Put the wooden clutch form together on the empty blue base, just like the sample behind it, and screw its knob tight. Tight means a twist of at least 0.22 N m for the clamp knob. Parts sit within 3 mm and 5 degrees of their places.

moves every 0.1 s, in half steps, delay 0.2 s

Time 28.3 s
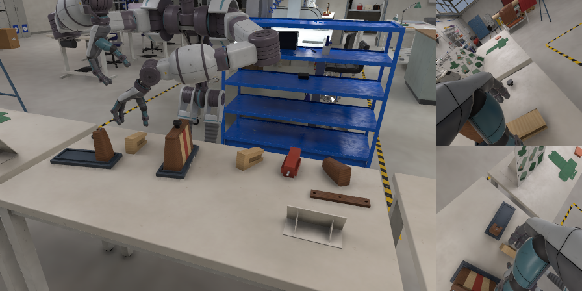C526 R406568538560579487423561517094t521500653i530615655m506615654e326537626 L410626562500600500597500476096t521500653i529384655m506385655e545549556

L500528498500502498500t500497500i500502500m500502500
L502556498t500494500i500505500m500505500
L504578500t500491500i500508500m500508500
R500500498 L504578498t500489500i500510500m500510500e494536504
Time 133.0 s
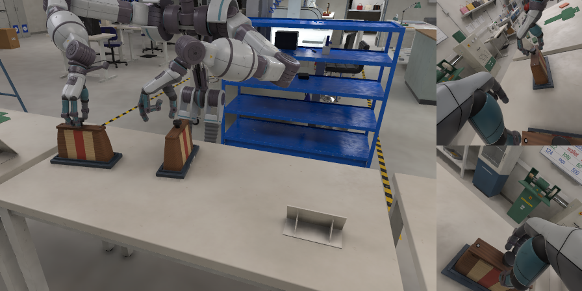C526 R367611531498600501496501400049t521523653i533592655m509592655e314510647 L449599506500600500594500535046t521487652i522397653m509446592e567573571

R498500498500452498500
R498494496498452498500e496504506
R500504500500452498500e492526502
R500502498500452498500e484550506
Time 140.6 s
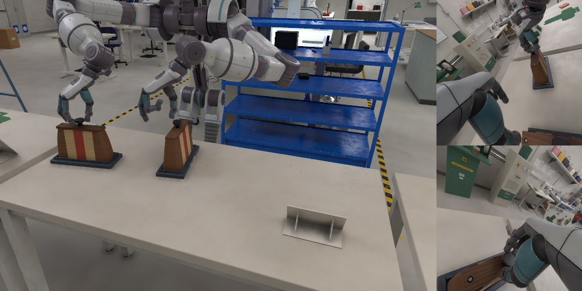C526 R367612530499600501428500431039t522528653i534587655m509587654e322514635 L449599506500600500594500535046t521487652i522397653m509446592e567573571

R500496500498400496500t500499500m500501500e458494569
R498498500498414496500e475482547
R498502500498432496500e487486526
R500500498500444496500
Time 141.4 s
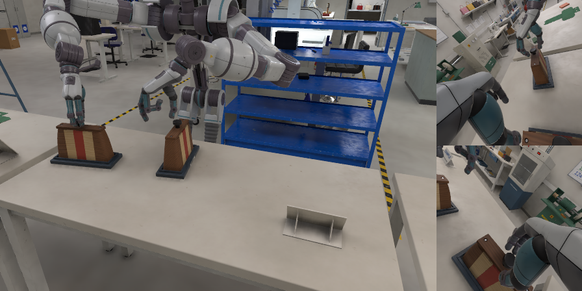C526 R367612531499600501527501404048t522524653i533592655m509592655e313511649 L449599506500600500594500535046t521487652i522397653m509446592e567573571

R498502498500452498500e486558504
R498496496500452498500e488562502
R500500498502448496500e494568494
R500504500502440498500e502570484
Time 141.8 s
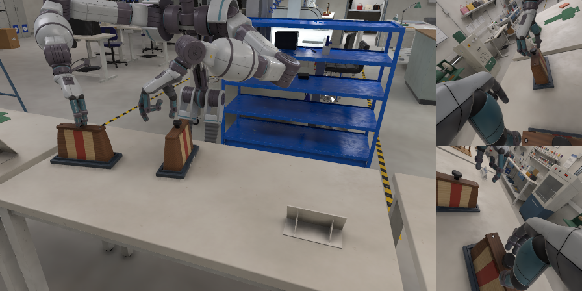C526 R367611531499600499558500419048t522524653i533592655m509592655e311520650 L449598506500600500594500535046t521487652i522397653m509446592e567573571

R500496498500434498500e511560474
R500500500500428498500e523552459
R500502500502416500500e539548439
R502500498502404500500e556538419
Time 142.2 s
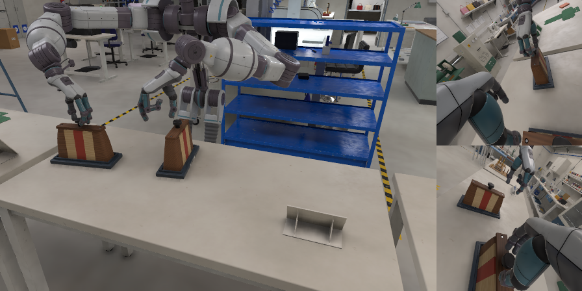C526 R367612531500600499588500453048t522524653i533592655m509592654e312532645 L449599506500600500594500535046t521487652i522397653m509446592e567573571

R504500496504394500500e574528400
R502502496504388502500e588518394
R502500498502386502500e596508396
R502496498502386504500e600496406
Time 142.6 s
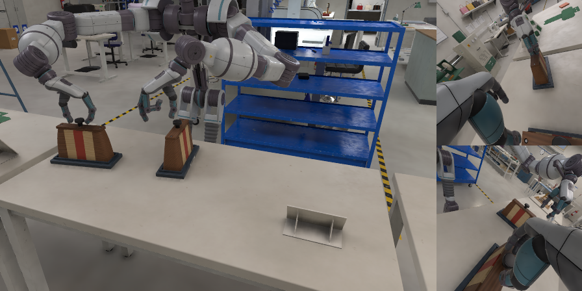C526 R367612531501600499597499523048t522524653i533592655m509592654e325539628 L449599506500600500594500535046t521487652i522397653m509446592e567573571

R502496500502386504500e596490416
R502500502504390506500e584488430
R500498500504412506500e559486453
R500496498502438506500e539486471
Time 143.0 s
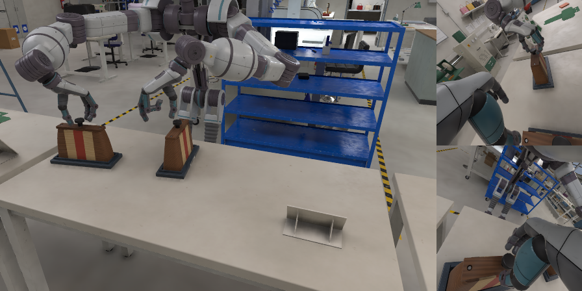C526 R367612531502600499552500586048t522524653i533592655m509592655e342538613 L449599506500600500594500535046t521487652i522397653m509446592e567573571

R498498500502468504500
R500496500500488504500
hold
hold
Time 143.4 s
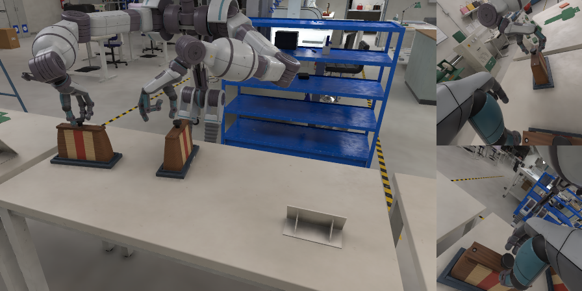C526 R367611531501600500525500597048t522524653i533592655m509592654e347536609 L449599506500600500594500535046t521487652i522397653m509446592e567572571

hold
hold
R498500502500506500500t500504500i500496500m500496500
R498500502500512500500t500508500i500493500m500493500
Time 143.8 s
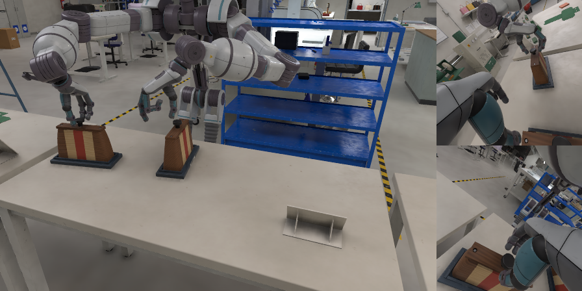C526 R367611531500600500525500597048t522524653i533592655m509592654e347536609 L449599506500600500594500535046t521487652i522397653m509446592e567573571

R498500500500520500500t500510500i500490500m500490500
R500502498500530500500t500511500i500489500m500489500
R500502498500548500500t500498500i500489500m500489500e478508514
R500502500500566500500t500502499i500500499m500500499e463508527
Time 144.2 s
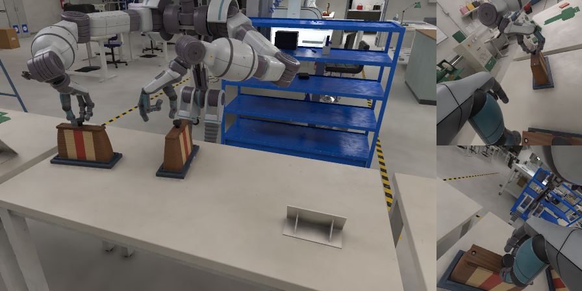C526 R367611531500600500538500592030t521532654i533582655m509582655e346537610 L449599506500600500594500535046t521487652i522397653m509446592e567573571

R498502502500586498500t502513496i499498498m500498497e441508545
R498502502498600498500t503526493i499494497m499495496e421508566
R498500502498608498500t504527492i499490497m499491496e410502582
R500500504498608498500t504526492i499487496m499489496e408498594
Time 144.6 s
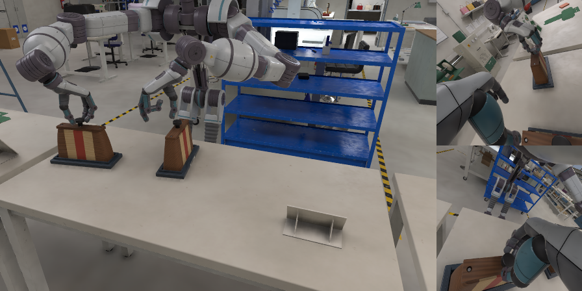C526 R367612530498600500581501558027t520534652i533581654m509581653e335538618 L449599506500600500594500535046t521487652i522397653m509446592e567573571

R500500504498610496500i498486496m500488496e410492600
R500498504498608496500e418482602
R500500502496602496500e432474594
R502500502496596498500e446462581
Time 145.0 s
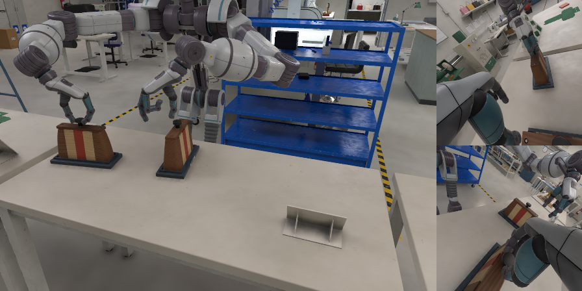C526 R367612531498600501599502485025t520535652i534581654m509580653e319536636 L449599506500600500594500535046t521487652i522397653m509446592e567573571

R502500502496584498500e461454563
R502500504496572498500e475448545
R502500502496564498500t506526492e489440530
R502500502498560498500e500430516
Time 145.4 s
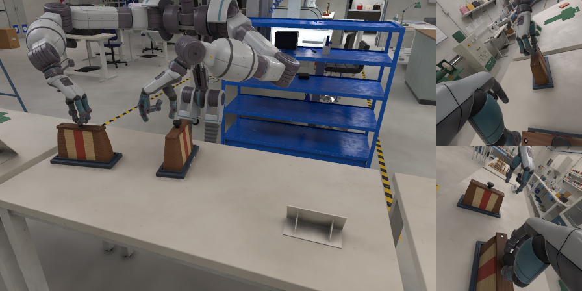C526 R367612531499600501573501432025t520535652i534581654m509580653e311527648 L449599506500600500594500535046t521487652i522397653m509446592e567573571

R502500504498554500500
R502500504498550500500
R502500502500546500500e514444494
R502500502500546500500e506476498
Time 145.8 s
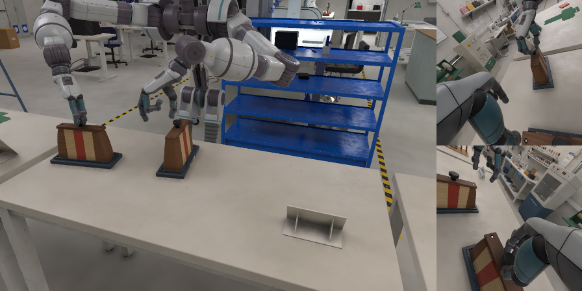C526 R367612531500600500541500409025t521535652i534581654m509580654e312513649 L449599506500600500594500535046t521487652i522397653m509446592e567572571

R502500502500548502500e498502500
R502500502500554502500e500508498
R502502502500558502500e506508488
R502500500500560502500e512504482
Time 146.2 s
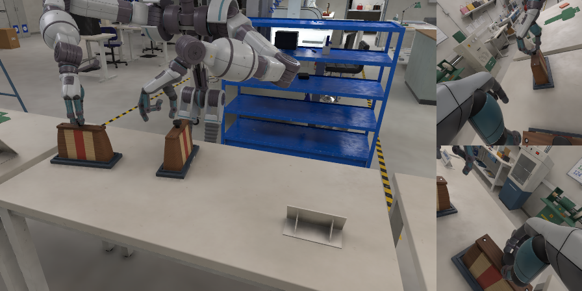C526 R367612531501600501508501400025t521535652i534581654m509580654e313511649 L449599506500600500594500535046t521487652i522397653m509446592e567573570

R502500500500572502500e519504468
R502500500500590502500e533502449
R502500500500602502500e546500431
R502500500500606504500e560500419
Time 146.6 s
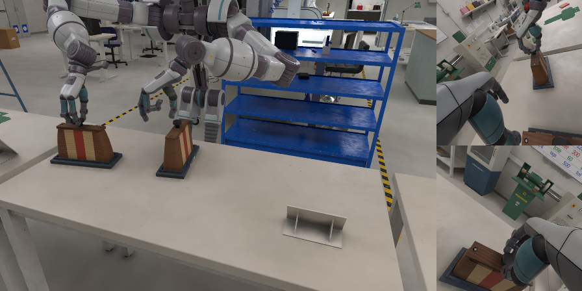C526 R367612531501600500458501409025t521535653i534581654m509580653e316512643 L449599506500600500594500535046t521487652i522397653m509446592e567573571

R502500498502608504500e568504412
R502498498502610504500e574510412
R500500500502610504500e574520416
R500500500502610504500e572528424
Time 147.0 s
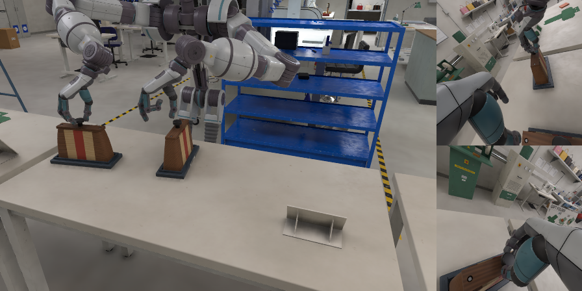C526 R367612531502600499407501463025t521535653i534581654m509580653e328513628 L449599506500600500594500535046t521487652i522397653m509446592e567573571

R500500500504594502500e561530439
R500500500504572502500e545526457
R500500500502544502500
hold
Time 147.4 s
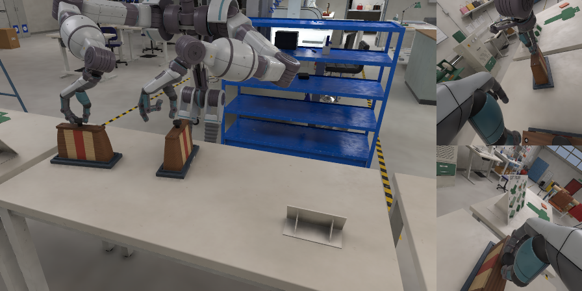C526 R367612531501600499404501527025t521535653i534581654m509580653e339519616 L449599506500600500594500535046t521487652i522397653m509446592e567573571

R498500502502504502500
hold
hold
Rt504524492m499490496
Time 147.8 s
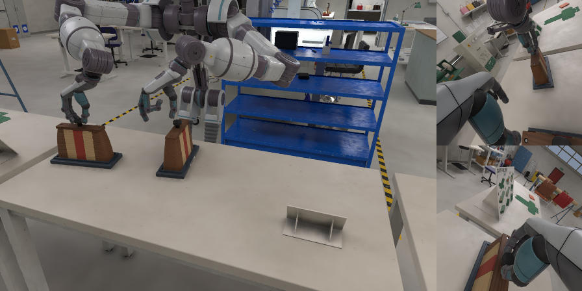C526 R367612531500600500406500535025t522535653i534581654m509580653e341520615 L449599506500600500594500535046t521487652i522397653m509446592e567573571

R500502500500494500500t502512497i499494498m500495498
R500502500500486500500t500499500i500501500m501500500
R498502500500472500500m500501500
R498502500500456500500m500501500
R498502500500428500500t499500500i500501500m500501500e461472539
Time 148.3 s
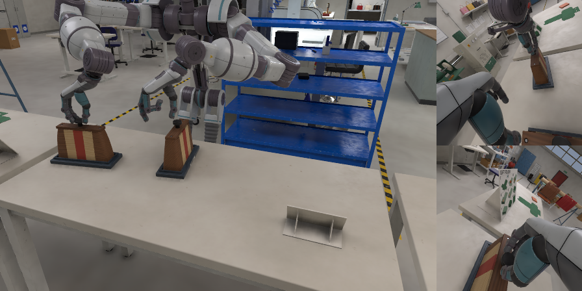C526 R367612531500600500403500525028t522533653i534582654m510580654e339519616 L449599506500600500594500535046t521487652i522397653m509446592e567573571

R500502500500402500500t500499500i500502500m500502500e445466557
R500500500498388500500t500496500i500506500m500507500e434470574
R500500502498386498500t499491500i500509500m500512500e426480584
R500498502498386498500m500511500e426488590
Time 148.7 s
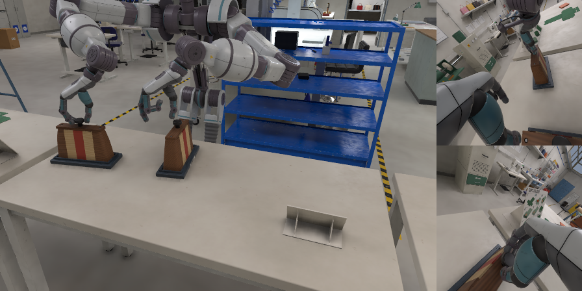C526 R367612530499600501406500465033t522531653i534585654m509583654e330513626 L449599506500600500594500535046t521487652i522397653m509446592e567573571

R500502502500388498500t500495500m500505501e430500588
R500496498498394496500e442500581
R500498500498402496500e455500567
R500498500498416496500e473486547
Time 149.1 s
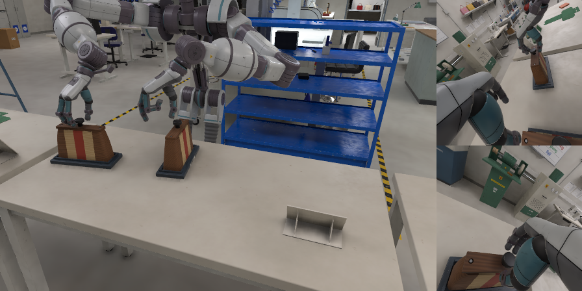C526 R367612531498600502458501409049t521524653i534592654m509593654e317512641 L449599506500600500594500535046t521487652i522397653m509446592e567573571

R500498500498434496500e489480526
R500500500500446496500e494484516
R498496498500450496500e496492512
R498498498500452496500
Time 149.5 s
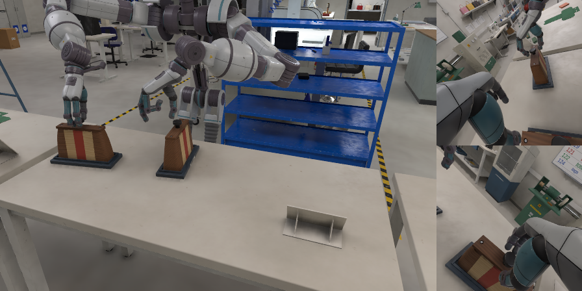C526 R367612531499600501508501400049t522524653i534592654m509593655e314508648 L449599506500600500594500535046t521487652i522397653m509446592e567573571

R498500498500452498500e482538512
R500502500500452498500e476566515
R498504500500452498500
R496492498498452498500
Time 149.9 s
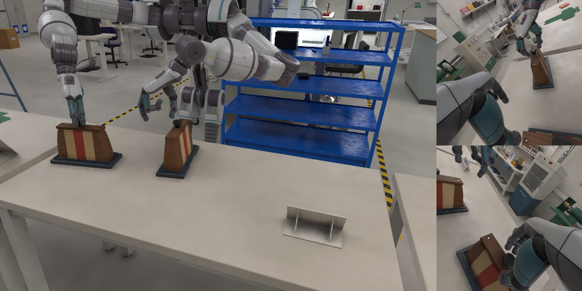C526 R367613531499600501541501409049t522524653i534592654m509593655e312515649 L449600507500600500594500535046t521487652i522397653m509446592e567573571

R500498500500450498500
R502504502502442498500
R502500498502434498500e511558472
R500500498502428498500e523548459
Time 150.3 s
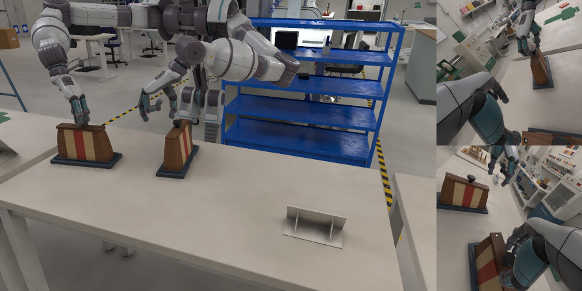C526 R367612531499600500571500430049t522524653i534592654m509593655e310528650 L449599506500600500594500535046t521487652i522397653m509446592e567573571

R500500498502416500500e537544441
R502498496500404500500e554536421
R504502498502394500500e570528404
R502500498502390502500e584516396
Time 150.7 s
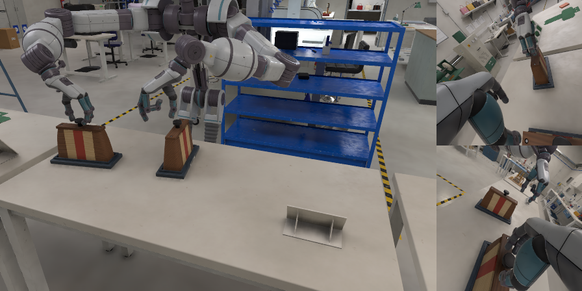C526 R367611531500600499596500472049t522524653i534592654m509593655e314535643 L449598506500600500594500535046t521487652i522397653m509446592e567572571

R502500498504388502500e594508396
R502500498504386504500e600498402
R504502500504386504500e598494412
R502498500502388506500e586486428
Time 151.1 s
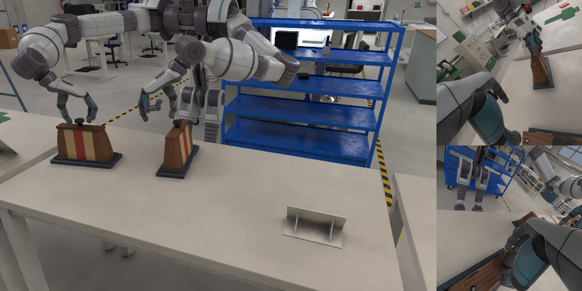C526 R367612531502600498583499556049t522524653i534592654m509593655e333540620 L449599506500600500594500535046t521487652i522397653m509446592e567573571

R500496500502406506500e565484451
R500496500502432506500e543486469
R498498498502462506500e524490481
Re512494492
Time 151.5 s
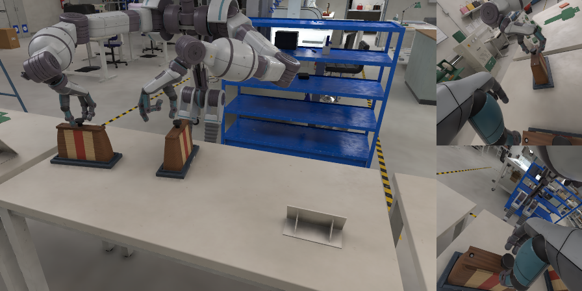C526 R367612531502600500532500595049t522524653i534592654m509593655e345538610 L449599506500600500594500535046t521487652i522397653m509446592e567573571

hold
R500496500500500502500
R500498500
Rt500502500m500499500
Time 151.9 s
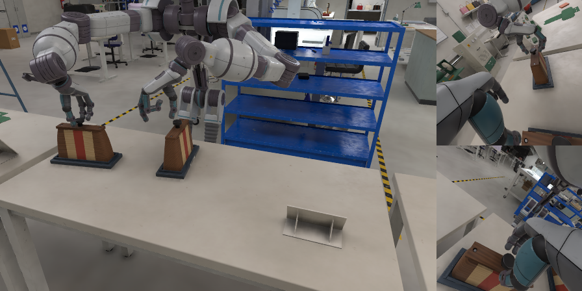C526 R367612531500600500525500597049t522524653i534592654m509593655e347537609 L449599506500600500594500535046t521487652i522397653m509446592e567573571

R500500500500504500500t500505500i500496500m500495500
R500500500500512500500t500509500i500493500m500492500
R498500500500520500500t500511500i500490500m500490500
R498502500500526500500t500510500i500489500m500489500
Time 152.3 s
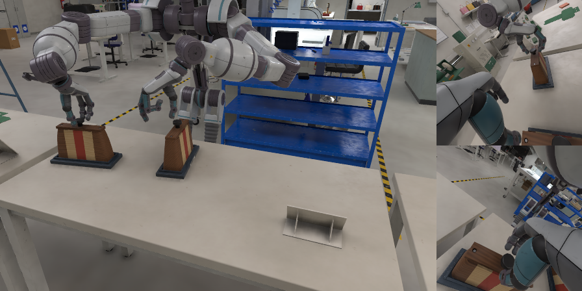C526 R367612531500600500528500596040t522528653i534589654m509588655e346537609 L449599506500600500594500535046t521487652i522397653m509446592e567573571

R498500500500542500500t500497500i500489500m500489500e480504514
R500500500500560500500i500496500m500498500e467506525
R498500502500582500500t502510498i499499499m499498498e447508543
R496502502498598498500t503524494i498497498m499495496e425510564
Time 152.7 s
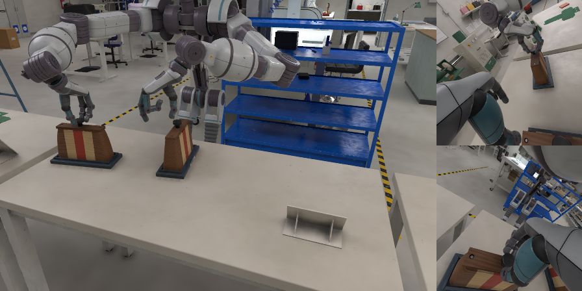C526 R367612531499600500554500584030t520529653i534578655m509579655e343538612 L449599506500600500594500535046t521487652i522397653m509446592e567573571

R496500502498608498500t503531491i498490496m499488494e412504580
R498500502498610496500t503527492i498487496m499486494e408502592
R500500502498610496500i498486496e410496598
R500500502498610498500i498487496e416486602
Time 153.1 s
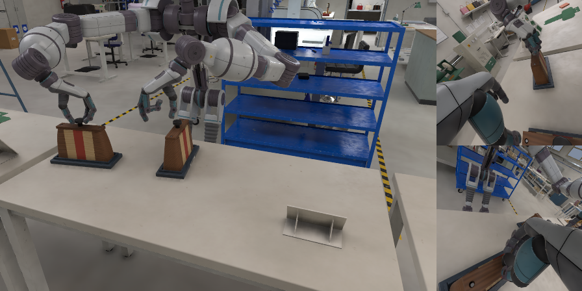C526 R367612531498600501596502527025t520534653i534579654m508580654e327539626 L449599506500600500594500535046t521487652i522397653m509446592e567573571

R500500502498604498500m500486495e428476596
R500500502496598496500e442466585
R500500502496588496500e458458571
R500500504496574498500e471452551
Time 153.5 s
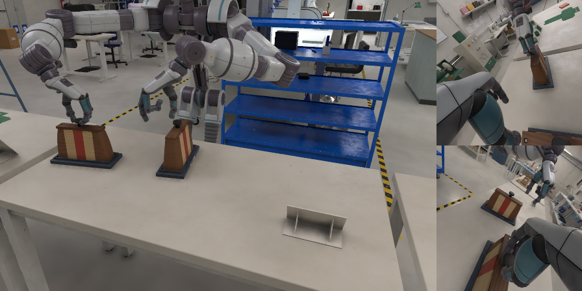C526 R367612531499600502590502456025t520534653i534579654m509580654e314534643 L449599506500600500594500535046t521487652i522397653m509446592e567573571

R502500502496564500500e483446532
R502500502498560500500e494436520
R500498502498556500500e504430510
R500498502498552500500e512428502
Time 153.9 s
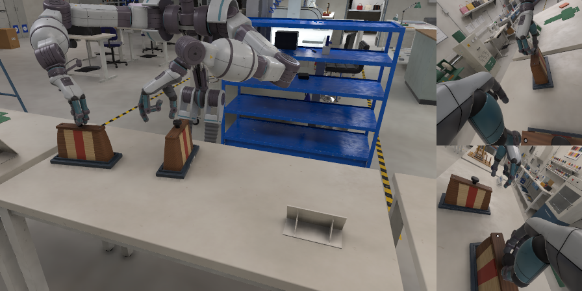C526 R367612531500600501559501419025t520534653i534579654m509580654e310523650 L449599506500600500594500535046t521487652i522397653m509446592e567573571

R502500502498550500500e510448498
R502500502500548500500e504480500
R502500502500550500500e498508502
R500500502500556502500
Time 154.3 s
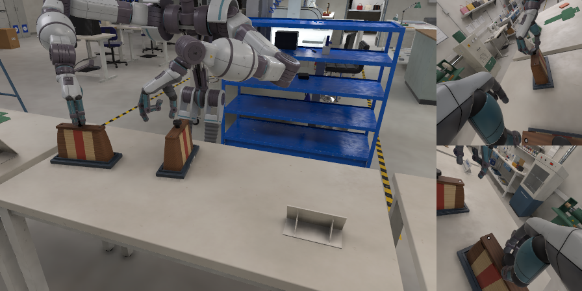C526 R367612531500600501527500404025t520534653i534579654m509580654e312513650 L449599506500600500594500535046t521487652i522397653m509446592e567573571

R502500500498560502500
R502500500498562502500
R502500500500574502500e519504466
R502500500500588502500e533498445
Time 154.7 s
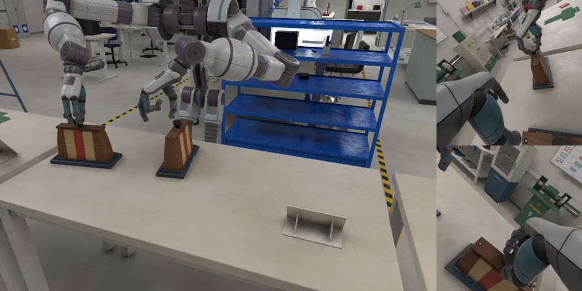C526 R367612531501600500486500401025t520534653i534579654m509580654e312516648 L449599506500600500594500535046t521487652i522397653m509446592e567572571

R502500500500600502500e546498429
R502500500500606502500e558502419
R502500500502608502500e568504412
R502500500502608504500e574512412
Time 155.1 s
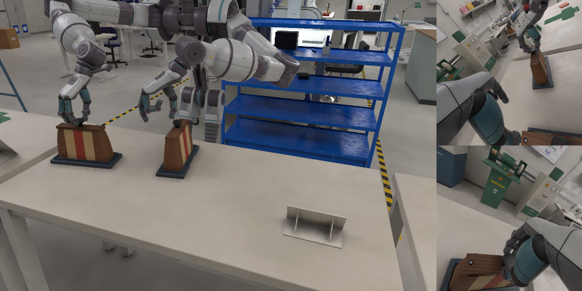C526 R367612530502600499428501431025t520534653i534579654m509580654e320516637 L449599506500600500594500535046t521487652i522397653m509446592e567573571

R502500500504610504500e574520416
R502500502504610502500e572528424
R502500502504594502500e561530439
R502498502502572502500e545524457
